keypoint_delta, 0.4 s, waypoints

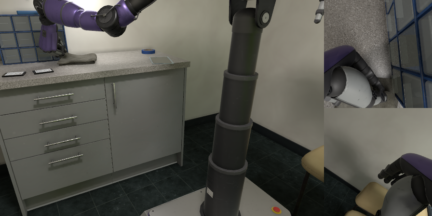R 846 33 1242, 0 100 0, 89 0 46, 168, tips 26 -19 216, 37 182 218, 7 183 219, -22 184 213, -49 181 180. L -670 254 1574, 26 59 76, 49 -76 43, 0, tips 26 -70 219, 29 -95 221, 12 -78 113, -18 -74 101, -38 -72 91. Camera 1231, 0 39 92, 100 0 0

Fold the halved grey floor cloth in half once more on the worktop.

R500500500t500500500 L503479501503497502499504498t502484495i502516495m500499498r500498498l500499499
